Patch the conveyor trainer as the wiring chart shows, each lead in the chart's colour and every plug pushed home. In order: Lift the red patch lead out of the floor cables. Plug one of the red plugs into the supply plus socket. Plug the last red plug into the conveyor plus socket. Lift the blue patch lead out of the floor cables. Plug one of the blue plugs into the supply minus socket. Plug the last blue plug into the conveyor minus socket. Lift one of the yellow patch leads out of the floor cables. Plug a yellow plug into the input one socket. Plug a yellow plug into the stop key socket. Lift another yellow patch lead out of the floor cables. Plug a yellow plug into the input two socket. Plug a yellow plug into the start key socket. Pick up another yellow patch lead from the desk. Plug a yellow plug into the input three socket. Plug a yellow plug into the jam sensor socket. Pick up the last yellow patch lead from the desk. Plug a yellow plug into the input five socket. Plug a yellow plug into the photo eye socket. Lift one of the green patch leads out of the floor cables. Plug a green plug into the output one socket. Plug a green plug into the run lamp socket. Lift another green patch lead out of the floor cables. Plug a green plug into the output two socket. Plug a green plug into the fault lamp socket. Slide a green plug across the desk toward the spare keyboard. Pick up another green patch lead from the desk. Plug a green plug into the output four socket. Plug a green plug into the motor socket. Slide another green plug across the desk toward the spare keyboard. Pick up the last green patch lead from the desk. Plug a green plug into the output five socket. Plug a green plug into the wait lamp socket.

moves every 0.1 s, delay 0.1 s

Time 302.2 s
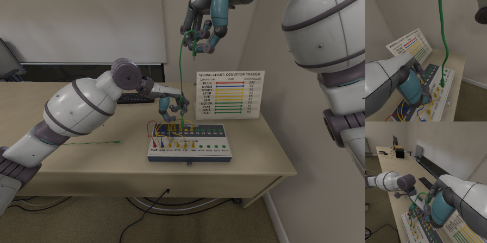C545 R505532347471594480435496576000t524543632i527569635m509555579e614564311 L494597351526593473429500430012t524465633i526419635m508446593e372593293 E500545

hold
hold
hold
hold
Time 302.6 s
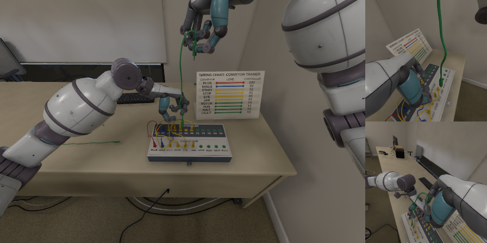C545 R505532347471594480435496576000t524543632i527569635m509555579e614564311 L494596351526593473429500430012t524465633i526419635m508446593e372593293 E500545

hold
hold
hold
hold
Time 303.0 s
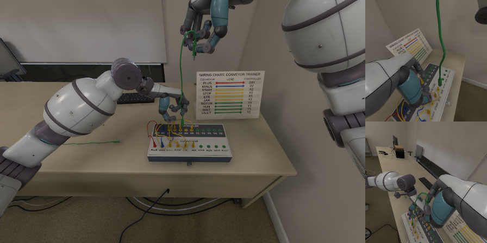C545 R505532347471594480435496576000t524543632i527569635m509555579e614564311 L494596351526593473429500430012t524465633i526419635m508446593e372593293 E500545

hold
hold
hold
hold
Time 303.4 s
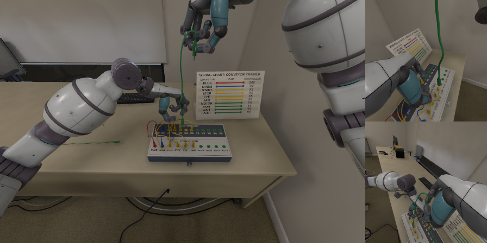C545 R505532347471594480435496576000t524543632i527569635m509555579e614564311 L494596351526593473429500430012t524465633i526419635m508446593e372593293 E500545

hold
hold
hold
hold
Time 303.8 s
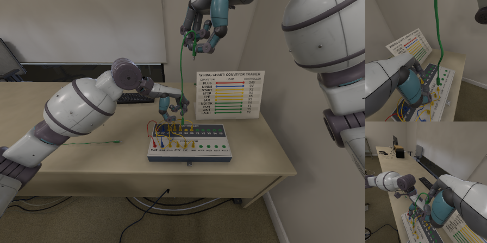C545 R505532347471594480435496576000t524543632i527569635m509555579e614564311 L494596351526593473429500430012t524465633i526419635m508446593e372593293 E500545

hold
hold
hold
hold
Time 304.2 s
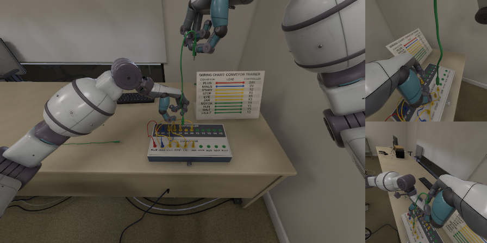C545 R505532347471594480435496576000t524543632i527569635m509555579e614564311 L494596351526593473429500430012t524465633i526419635m508446593e372593293 E500545

hold
hold
hold
L500498497500500501500
L501497494501499501500
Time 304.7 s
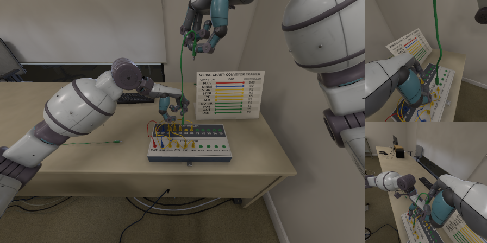C545 R505532347471594480435496576000t524543632i527569635m509555579e614564311 L494596351526593473429500430012t524465633i526419635m508446593e372593293 E500545

L504495490501499501500
L507495487501500502500
L510496486
L511499487
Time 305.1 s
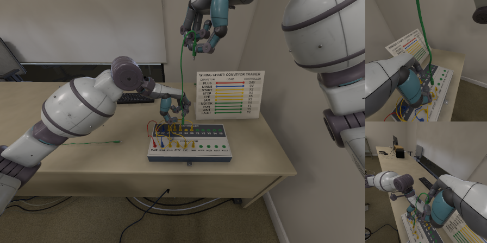C545 R505532347471594480435496576000t524543632i527569635m509555579e614564311 L496594346524594475429499429012t524465633i526419635m508446593e372592294 E500545

L509501490
L505501495
L503500498
hold
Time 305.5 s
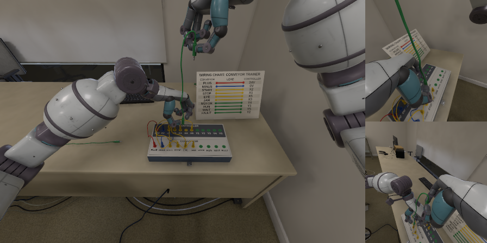C545 R505532347471594480435496576000t524543632i527569635m509555579e614564311 L499595344524594475429499429012t524465633i526419635m508446593e373593294 E500545

hold
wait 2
L500500501t500497500i500504500
L500500502t500495500i500505500
Li500505500
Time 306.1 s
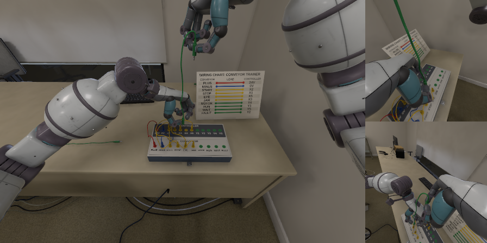C545 R505532347471594480435496576000t524543632i527569635m509555579e614564311 L499595344524594475429499429009t524463633i526421635m508446593e374593294 E500545

Li500505500
Li500505500
Lt500498500i501505500
Lt500497500i501505500
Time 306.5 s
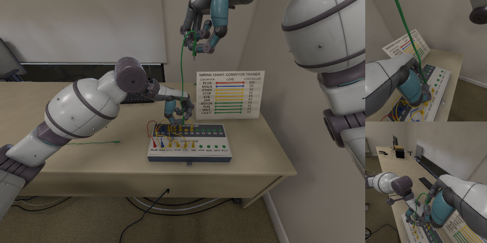C545 R505532347471594480435496576000t524543632i527569635m509555579e614564311 L499595344524594475429499429002t524459633i527428636m508446593e374593294 E500545

Lt500496500i501505500
Lt500500499i500501500
Lt501496497i501504497m500500498
Lt501492495i501508494m500501496
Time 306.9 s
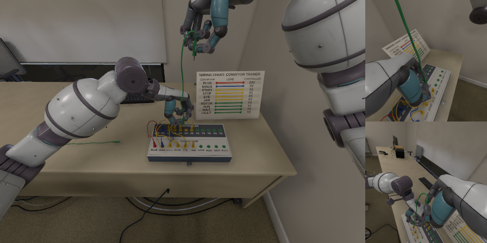C545 R505532347471594480435496576000t524543632i527569635m509555579e614564311 L499595344524594475429499429000t524458633i528430636m508446593e374593294 E500545

Lt502488494i502511493
Lt502489496i502510495m500500496
Li502511495m500500496
Lm501500496
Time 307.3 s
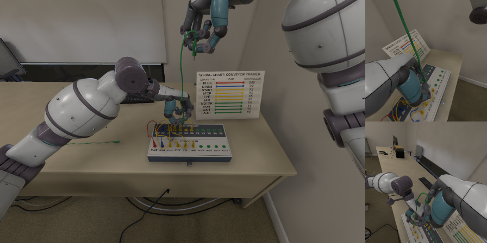C545 R505532347471594480435496576000t524543632i527569635m509555579e614564311 L499595344524594475429499429000t524457632i528431635m508446588e374593294 E500545

Lt502489495i502511494m501500496
R501501500t502514494i503486493 L501500500t502486494i503513493m500500496
R504504500t502517492i503483491 L505502501t502483492i503516491m500500496
R508508500i503483490 L511504502i502516490m500500497
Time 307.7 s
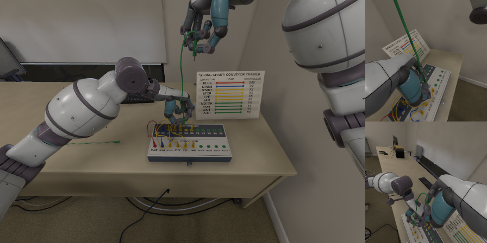C545 R506532347471594480435496576000t524543633i528568635m509555579e615565311 L500595344524594475429499429000t524456633i531432635m509446583e374593294 E500545

R516516501t503519491i503482489 L522507503501499499500t504482491i501518489m500499497
R524524502499500500500 L532510504501498499500
R531533503 L542514505502497499500e530510515
R536537503499499499500 L547517506
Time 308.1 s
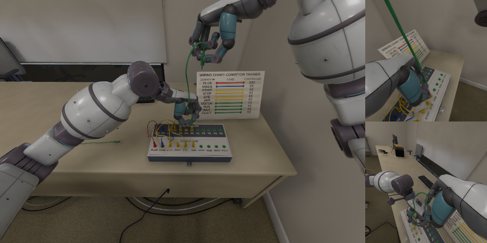C545 R515542347471593480435496576000t523544633i527568636m509555579e623572303 L512599346526594476431501428000t523456633i527431636m509445579e383597299 E500545

R537539502 L547520505502498499500
R537539501499500500500 L542524505502497499500
R536539502499500500500 L532531504
R537539502 L521538502
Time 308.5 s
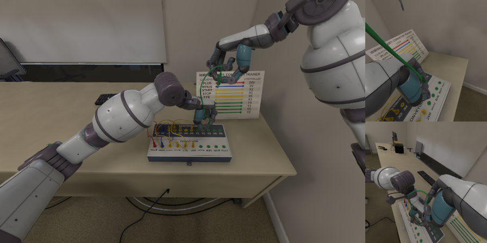C545 R528556348471593479434497575000t523544633i527568636m509555579e631579292 L528607348527594478433503426000t523456633i527431636m509445579e394602303 E500545

R536539503499499499500 L510544501501499499500
R536539502 L503546500
R536539502499500499500 L500542500e496516484
R537539502499500499500 L500535500501500500500e496511488
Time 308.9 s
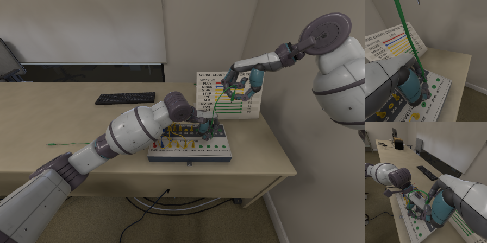C545 R543572349472593478434498575000t523544633i527568636m509555579e641585276 L532625348528594479433503426000t523456633i527431636m509445579e398610299 E500545

R538539502 L500525499
R537539502499499499500 L500516500
R537539502 L500508500
R535538502499500499500
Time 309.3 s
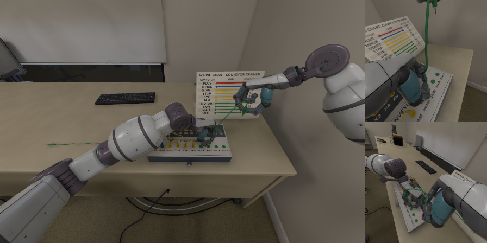C545 R561591350472593476433499574000t523544633i527568636m509555579e650588258 L532635348528594480433504426000t523456633i527431636m509445579e397614295 E500545

R532534502
R527529502499500500500 L500500500
R519521501
R512513501
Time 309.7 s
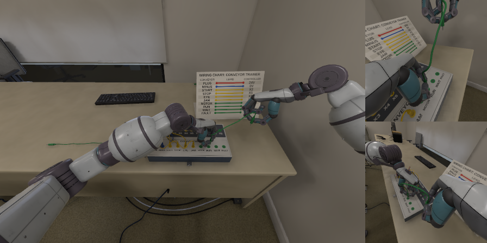C545 R572603350472593475433500575000t523544633i527568636m509555579e653589250 L532635348528594480433504426000t523456633i527431636m509445579e397614295 E500545

R505505500
hold
R500500500
hold
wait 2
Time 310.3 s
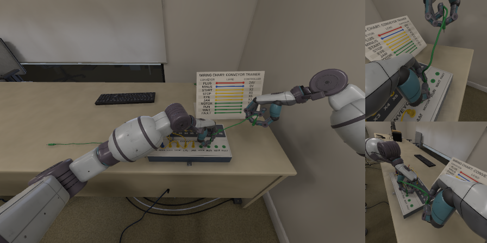C545 R574605351472593475433500575000t523544633i527568636m509555579e653589249 L532635348528594480433504426000t523456633i527431636m509445579e397614295 E500545

L499501500499500499500
L498502499498500498500
L497504499497500498500
L499505500
L500506500
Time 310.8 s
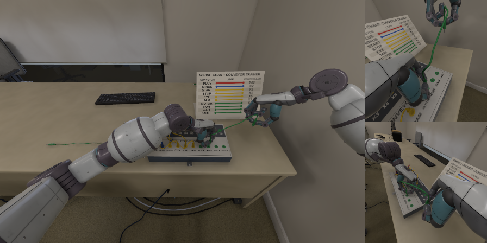C545 R574605351472593475433500575000t523544633i527568636m509555579e654589249 L532635348530593477433503426000t523456633i527431636m509445579e397615294 E500545

L500506499
L500507500
L500507500
L500507499
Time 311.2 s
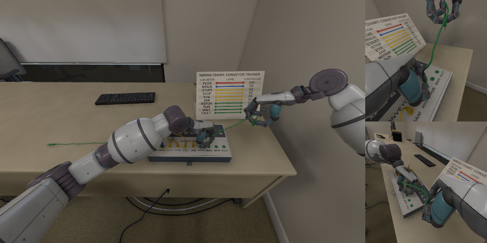C545 R574605351472593475433500575000t523544633i527568636m509555579e653589249 L532638348530592477433503426000t524456633i527431636m509445579e397616293 E500545

L500509500
L500509500
L500510499500500500500
Rt505518490i504482488 L500511499
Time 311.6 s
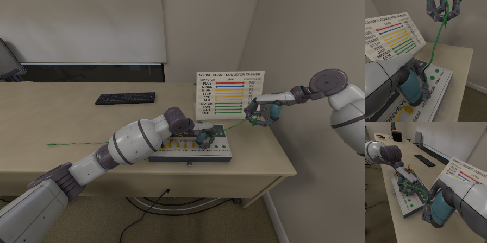C545 R574604351472593475433500575000t523544633i527568636m509555579e654589249 L532639348531592477433504426000t524456633i527431636m509445579e397617292 E500545

L500513500
L500513500
L500501500
hold
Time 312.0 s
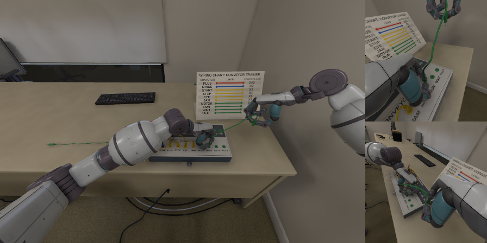C545 R574604351472593475433500575000t524543633i527568636m509555579e654589249 L532641349531592477433504426000t525456633i527431635m509445579e397617292 E500545

hold
hold
hold
hold
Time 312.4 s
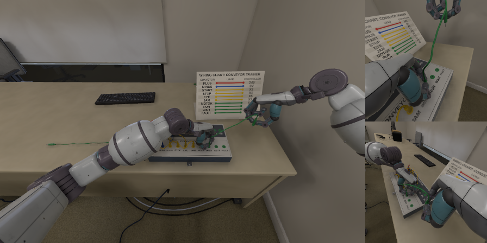C545 R574604351472593475433500575000t524543633i527568636m509555579e654589249 L532641348530592477433503426000t524456633i527431636m509445579e397617292 E500545

Lt502484492i503515491m500499499
L500501499t501493497i502507497m500499500
Lt500501500i499500500m500501500
Li499499500m500501501
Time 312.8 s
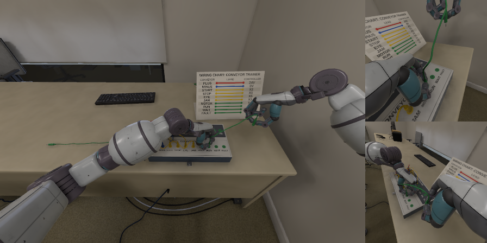C545 R574605351472593475433500575000t524543633i527568636m509555579e654589249 L532640348531592477433503425000t524456633i529431636m509444579e397617291 E500545

Lt500501500
Lt500501500i500499500
Lt500503500i499498500
Lt501507500i499493499m500500502
Lt500509500i498488499m500500507
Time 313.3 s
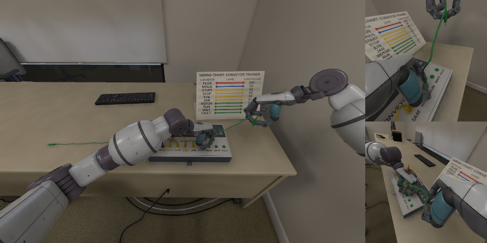C545 R574605351472593475433500575000t524543633i527568636m509555579e654589249 L532641348530592477433503426001t524459633i527429636m509445579e397617291 E500545

Lt500506500i499491499m500501509
Lt500501500i500496500m500501509
Lm500500506
hold
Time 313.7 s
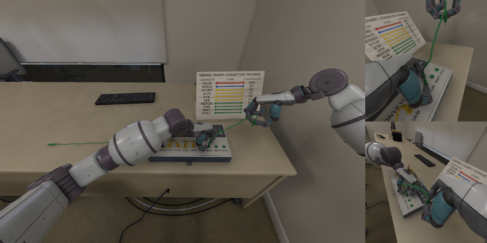C545 R574604351472593475433500575000t524543633i527568636m509555579e654589249 L532641348530592477433503426013t524466633i526418635m509447590e397617291 E500545

Lm500499502
hold
L500498501
L498496502
L495492504
